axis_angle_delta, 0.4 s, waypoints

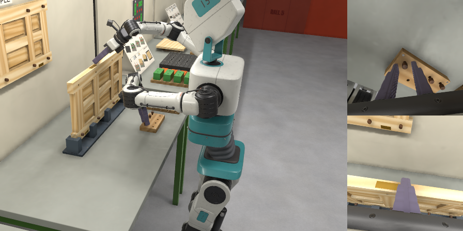R 642 -79 367, 71 0 -70, 0 -100 0, 0. L 398 -136 47, -19 -18 -96, 69 -72 0, 32. Base. Camera -90 1496 939, 18 -88 -45, -97 -23 6

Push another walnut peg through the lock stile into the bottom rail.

right position: 0.1 0.0 -0.5; rotation: -0.05 1.00 0.02 0.5
left position: 0.1 0.0 0.0; rotation: -0.05 0.44 0.90 0.1; gripper: 0.0
base: 0.0 0.0 0.0
